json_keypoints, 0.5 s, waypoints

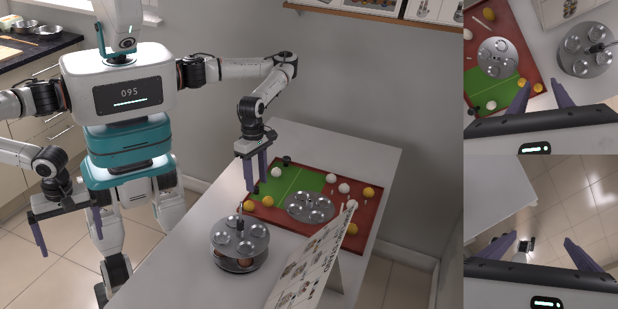R 408 -251 938, 0 0 -100, 1 -100 0, 128. L 384 314 931, 15 5 -99, 37 -93 1, 54. Base. Camera 1292 -236 1758, -74 37 -56, 44 90 2
{"right": {"points": [408.8, -251.2, 1058.2, 407.9, -177.0, 938.3, 409.1, -325.0, 938.1]}, "left": {"points": [366.3, 307.9, 1049.2, 397.8, 279.3, 931.1, 370.5, 348.2, 930.4]}, "base": [0.0, 0.0, 0.000]}

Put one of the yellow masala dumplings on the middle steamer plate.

{"right": {"points": [409.1, -251.3, 1058.4, 408.3, -177.2, 938.5, 409.5, -325.2, 938.4]}, "left": {"points": [347.2, 383.2, 989.2, 369.1, 353.0, 869.3, 327.3, 414.1, 869.1]}, "base": [-0.2, 0.0, 0.000]}
